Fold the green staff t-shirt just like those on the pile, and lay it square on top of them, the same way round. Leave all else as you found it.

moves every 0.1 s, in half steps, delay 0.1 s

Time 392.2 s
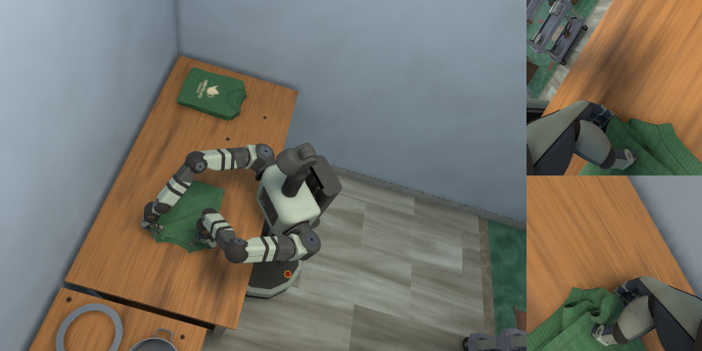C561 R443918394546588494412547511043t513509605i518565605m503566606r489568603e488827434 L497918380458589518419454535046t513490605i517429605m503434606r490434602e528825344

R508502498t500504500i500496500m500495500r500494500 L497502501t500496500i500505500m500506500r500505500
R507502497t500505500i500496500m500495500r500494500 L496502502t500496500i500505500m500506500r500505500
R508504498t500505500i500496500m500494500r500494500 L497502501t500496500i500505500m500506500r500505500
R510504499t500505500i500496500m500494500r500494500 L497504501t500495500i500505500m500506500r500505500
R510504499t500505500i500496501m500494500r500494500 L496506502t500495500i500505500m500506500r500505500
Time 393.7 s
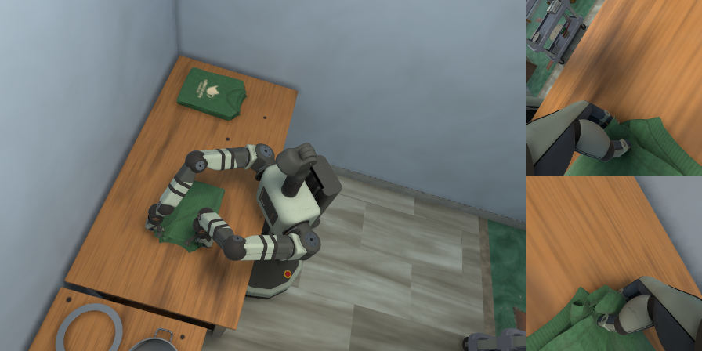C561 R447920393547588494412547511007t512523606i518543606m503542607r489542603e487826434 L493920381457588519419453535009t513476605i517452606m503458607r489457603e527827347

R504502500t504539483i498483491m502490493 Lt499497499i500506499m500504498r500503499
Rt507548472i497477486m502487491 Li500507498
L500504500t500485496i500506498m500505497
R502504501r500498499 Lt503468489i499514494m501509495
R502506501i497476486m502486491 Lt505456477i498521488m502513492
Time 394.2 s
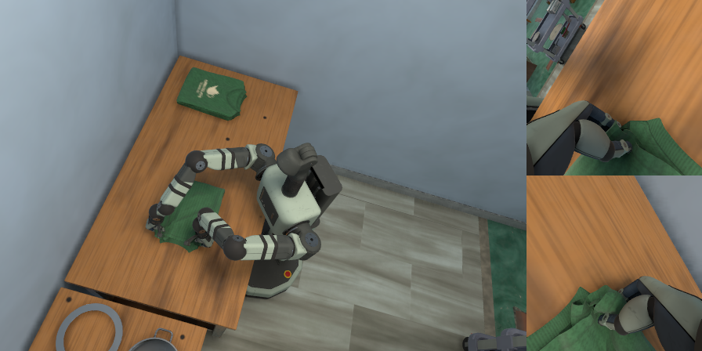C561 R447920392547588493412547511003t512525605i518542605m503541606r490540603e487826434 L493921381457588519419453535007t513478606i518457606m503460606r489461602e527827347

Rt507546472 Lt506455474i498524486m502515491
Rm502485491 Lt505456473
hold
Li497524486m502515490
R500500500499502502500i497475486 L502498497499500502500
R499490497495502504500 L503490495496500507500t505456473
R499480495491502504500 L504480493492500514500
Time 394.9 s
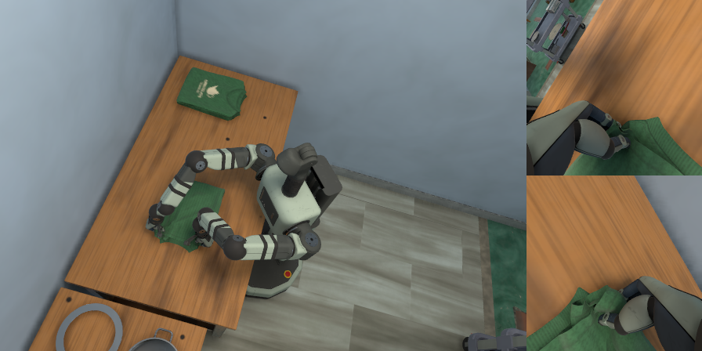C561 R447920392547588493412547511003t512526605i518542605m503541606r489540603e487826434 L492920381456588519419453535002t514473605i518458605m503460606r489460603e527827347

R498472492485500505500t507547472i497475485m502485491 L506472490490502517500
R498464492481500505500 L504464489489502519500i497525485
R498462492481500505500 L505462487488502521500
R496460491481500505500 L505462487488502523500
R494460490481500505500 L505462487488504523500
